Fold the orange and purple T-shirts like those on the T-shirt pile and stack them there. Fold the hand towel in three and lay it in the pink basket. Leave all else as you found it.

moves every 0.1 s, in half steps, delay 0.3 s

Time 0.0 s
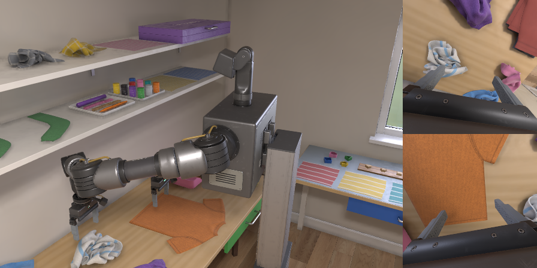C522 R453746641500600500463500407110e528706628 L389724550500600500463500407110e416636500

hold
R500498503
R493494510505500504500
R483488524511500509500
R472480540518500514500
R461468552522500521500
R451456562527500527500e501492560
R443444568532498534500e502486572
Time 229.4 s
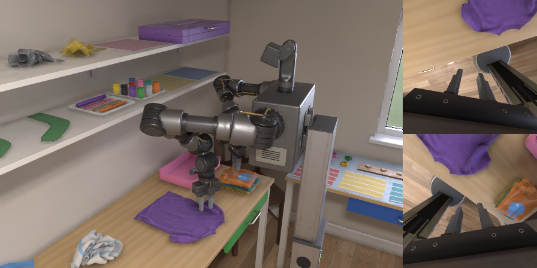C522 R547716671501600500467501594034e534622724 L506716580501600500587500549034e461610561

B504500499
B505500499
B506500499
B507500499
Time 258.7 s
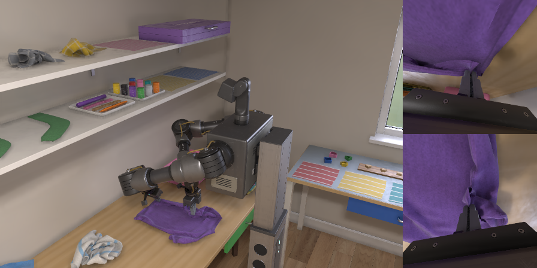C522 R494773653507599512546486588002e478675696 L444775689529581551413500549003e428695596

R505494494500508500500 L516474536508500494500
R504498492500508500500 L515480538508500494500
R503502490501508502500 L516484540509500496500
R502506489501508502500 L519490538509500496500
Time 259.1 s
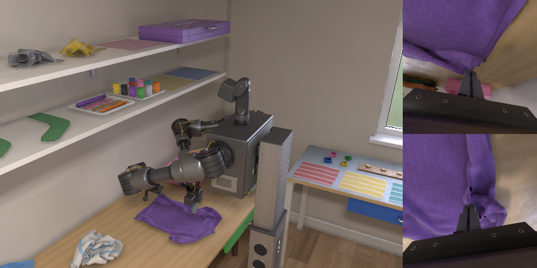C522 R495771652507599512551486585002e477674695 L447769695532577556413500549003e428695597

R502506489501508502500 L516496530
R503506493500508500500 L512498524505500497500
R502504496 L508498514
R502502499500502500500
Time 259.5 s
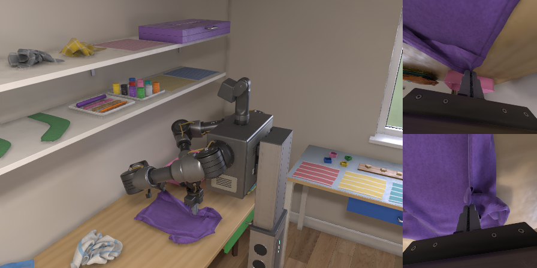C522 R496772649507599512555486582002e477675692 L450767702534573559413500549003e430696602

hold
hold
hold
hold
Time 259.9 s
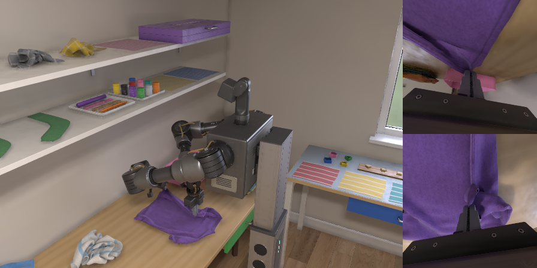C522 R496772649507599512557486581002e477676692 L451767704535572561413501549003e431697603

R492508499497500502500 L492492489
R484514494493500505500 L485488476503500500514
R483518493491500504500 L485490472504500499513
R485518493491502504515 L492500479
R492516496493500505511 L497502490
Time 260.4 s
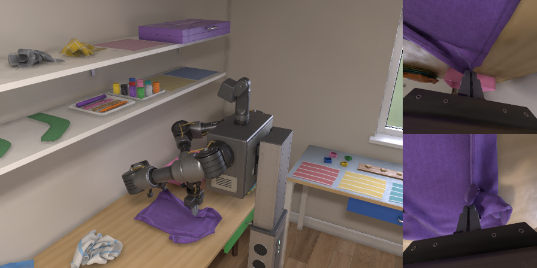C522 R495773649506599511557488581002e478677693 L450766702534572561413500549003e429696600

R498510497495500503500 L500502497
hold
L499502496
R500500500 L502514482497500500500e496498491
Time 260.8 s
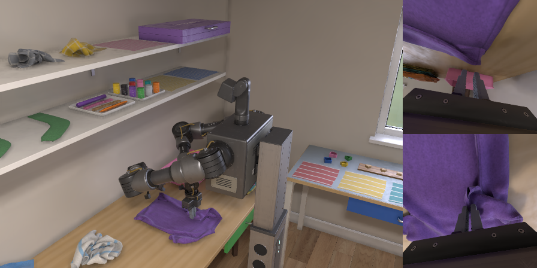C522 R492777648503600506557494582015e479679696 L449765699535570562413500549016e428697596

R499500498 L501526467496500501500
R495500493498500501500 L498534462493500505500
R490500485497500502500 L493538463492500506500
R488502479493500505500 L487538468492500506500
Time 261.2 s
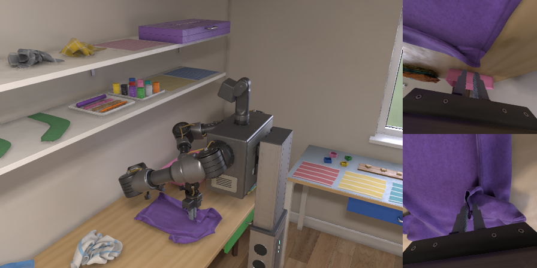C522 R492777647503600505558495581013e479679696 L449767696535571561413501549016e428697594

R485504476491500504500 L484536470492500503500
R484502474491500504500 L486524473492500503500
R483496476491500504500 L487512475
R487486482493498505500 L487504475495500503500
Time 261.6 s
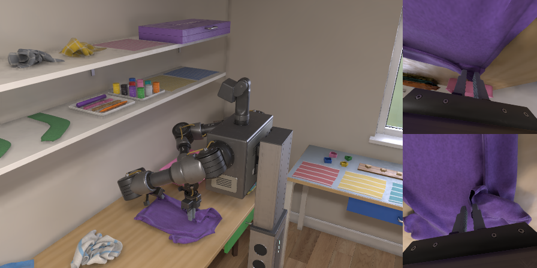C522 R490777644501600502558498582013e479680696 L447775689532575557413500549016e428699591

R493476490495496503500 L485500472493500505500
R499462496495496503500 L479480461487500506500
R501454502497496502500 L473464448481500511500
R501468502498496501500 L481468462
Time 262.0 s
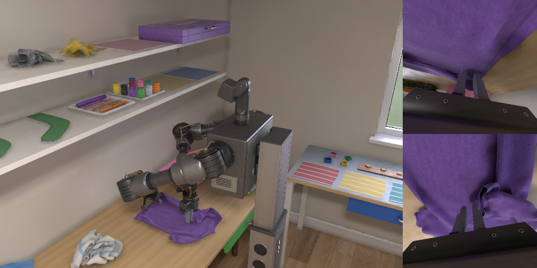C522 R487776640498600496557504582013e479679696 L444778684531578554413500549016e427698589

R501488502 L493486483493500505500
hold
hold
hold
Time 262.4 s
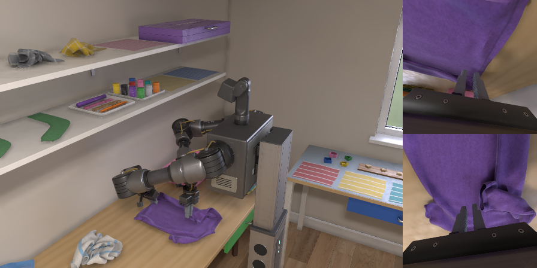C522 R487769640497600494555507584013e478675698 L440772676526584547413500549016e423691585

L501500502
R500498500500500500504 L500498500500502500504
R499494506 L496494491498506504500
R499488513501500502503 L492488479497514510500
